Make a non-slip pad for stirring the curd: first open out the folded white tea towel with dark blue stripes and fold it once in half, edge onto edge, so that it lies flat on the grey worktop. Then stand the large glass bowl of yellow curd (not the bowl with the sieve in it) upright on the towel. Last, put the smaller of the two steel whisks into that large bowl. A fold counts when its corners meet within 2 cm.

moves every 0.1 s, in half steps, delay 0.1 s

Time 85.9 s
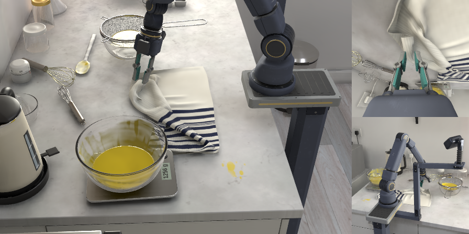C538 R476705566477596481591514462020e531592557

hold
hold
R500512500e496506512
R500526500
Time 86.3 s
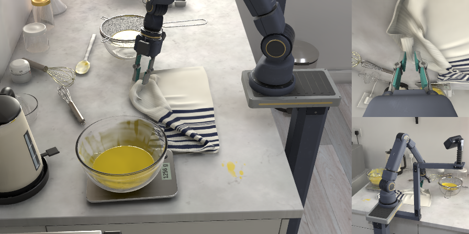C538 R475706566477596481591514462020e531593558

R501524502
R501516502
R503514501
R502512499
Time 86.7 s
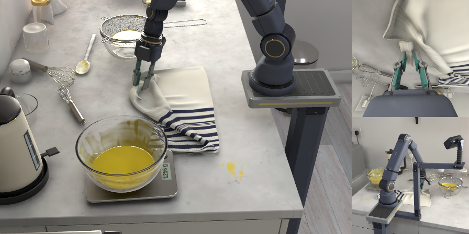C538 R476711566477596481591514462020e528595561

R500506500
R500502500
hold
R500500500500500500480
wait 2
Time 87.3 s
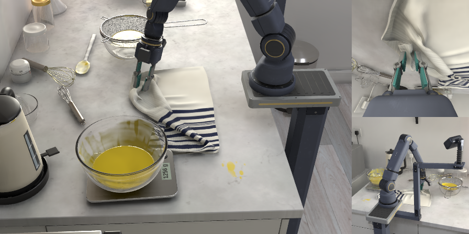C538 R476712566477596481591514462020e527596561

hold
hold
hold
hold
